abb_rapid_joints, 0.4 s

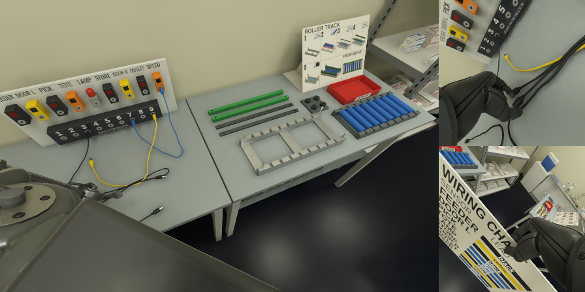R joints 41 113 -44 65 109 -71 -7, 287 -726 1273, -16 11 -98, 83 -52 -19, 0, tips 13 34 104, 19 44 105, 4 43 104, -10 41 102, -23 41 92. L joints 52 90 -129 116 2 -66 138, 166 523 870, -20 17 -96, -51 -86 -4, 14, tips 12 -21 104, 13 -58 105, 6 -37 63, -9 -34 56, -18 -33 51. Torso joints 874. Base. Head 23 54. Camera 118 27 1534, 53 23 -81, 39 -92 0
T_ROB_R: MoveAbsJ [41.2,112.7,-43.5,65.5,109.1,-71.1,-7.2], vmax, fine, tool0;
T_ROB_R: g_MoveTo 0.0;
T_ROB_R: Set_thumb [13.3,34.1,103.6];
T_ROB_R: Set_index [18.7,44.3,105.5];
T_ROB_R: Set_middle [3.9,43.1,104.1];
T_ROB_R: Set_ring [-9.9,40.6,102.2];
T_ROB_R: Set_little [-23.3,41.2,91.7];
T_ROB_L: MoveAbsJ [52.4,90.2,-128.7,115.7,2.2,-66.1,137.7], vmax, fine, tool0;
T_ROB_L: g_MoveTo 13.7;
T_ROB_L: Set_thumb [12.4,-20.8,104.5];
T_ROB_L: Set_index [12.8,-57.5,105.4];
T_ROB_L: Set_middle [5.6,-36.7,62.5];
T_ROB_L: Set_ring [-8.5,-33.9,55.6];
T_ROB_L: Set_little [-18.1,-32.5,50.5];
Set_torso [874.1];
Set_base [0.0,0.0,0.0];
Set_head [22.9,54.5];

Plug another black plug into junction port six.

T_ROB_R: MoveAbsJ [41.1,112.7,-43.4,65.5,109.0,-71.2,-7.2], vmax, fine, tool0;
T_ROB_R: Set_thumb [14.3,62.9,86.7];
T_ROB_R: Set_index [15.2,24.5,95.2];
T_ROB_R: Set_middle [4.1,38.0,101.6];
T_ROB_R: Set_ring [-9.0,34.6,99.2];
T_ROB_R: Set_little [-23.2,41.0,91.6];
T_ROB_L: MoveAbsJ [51.9,88.7,-128.9,114.4,2.2,-65.9,138.9], vmax, fine, tool0;
T_ROB_L: g_MoveTo 14.1;
T_ROB_L: Set_thumb [12.5,-20.8,104.5];
T_ROB_L: Set_index [12.3,-58.2,106.0];
T_ROB_L: Set_middle [5.6,-36.8,62.7];
T_ROB_L: Set_ring [-8.6,-34.0,54.9];
T_ROB_L: Set_little [-17.9,-32.5,50.5];
Set_base [0.0,0.2,0.0];
